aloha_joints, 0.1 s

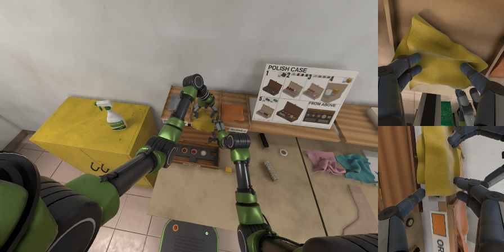R joints -11 1 110 13 -83 -7, 618 -59 1127, 85 39 -34, 37 0 93, 53, tips 0 -35 145, 12 34 147, -12 34 147. L joints -14 41 68 37 -93 116, 681 4 1148, 0 0 -100, 8 -100 0, 66, tips 0 42 145, 12 -41 146, -12 -41 147. Torso joints 814. Base. Camera 107 10 1811, 59 9 -80, 14 -99 0
[-0.243, 0.711, 1.193, 0.653, -1.625, 2.022, 0.53, 0.000, 0.042, 0.145, 0.012, -0.041, 0.146, -0.012, -0.041, 0.147, -0.198, 0.021, 1.917, 0.219, -1.442, -0.114, 0.42, 0.000, -0.035, 0.145, 0.012, 0.034, 0.147, -0.012, 0.034, 0.147, 0.814, 0.000, 0.000, 0.000]

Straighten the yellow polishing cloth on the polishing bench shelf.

[-0.242, 0.706, 1.192, 0.657, -1.621, 2.019, 0.53, 0.000, 0.043, 0.146, 0.012, -0.041, 0.146, -0.012, -0.041, 0.146, -0.200, 0.049, 1.895, 0.218, -1.447, -0.111, 0.42, 0.000, -0.035, 0.145, 0.012, 0.034, 0.147, -0.012, 0.035, 0.147, 0.814, 0.000, 0.000, 0.000]
